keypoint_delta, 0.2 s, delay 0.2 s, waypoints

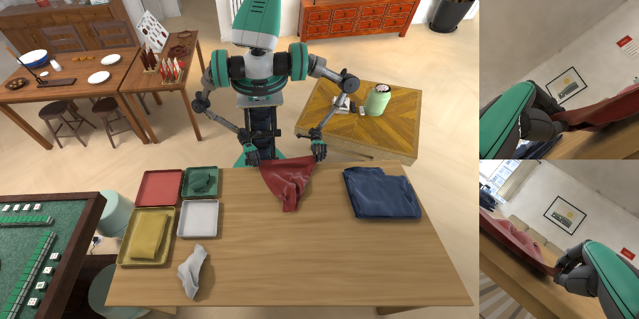R 3 1087 805, 25 67 -70, 23 -75 -63, 0, tips 15 53 122, 21 65 125, 4 65 125, -12 63 121, -27 65 109. L 327 1056 789, -11 40 -91, 5 91 40, 0, tips 15 -40 125, 23 -51 126, 4 -49 126, -13 -47 121, -28 -49 109. Base. Camera 1108, -7 79 61, 100 9 0

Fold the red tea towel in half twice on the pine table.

R498497498501501501501501501t501502499i500498500m500500500r500501500l500500500 L499497499499505501499497498t502479492i497513495m501506497r500500500l500499500 B500500500
